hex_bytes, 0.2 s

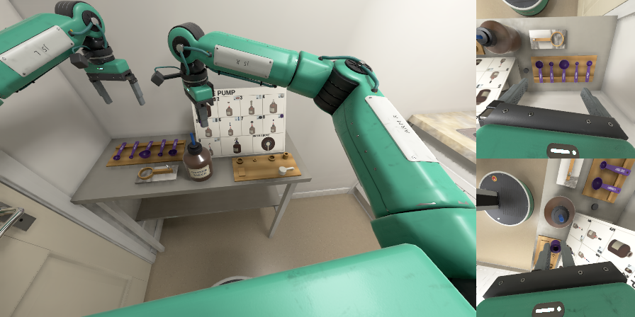R -114 288 447, 0 100 0, -51 0 86, 21. L -390 255 522, 0 100 0, -100 0 8, 110. Camera 548, 0 72 69, 100 0 0

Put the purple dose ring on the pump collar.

9488A382880A80F7C4D76801806802800800800000
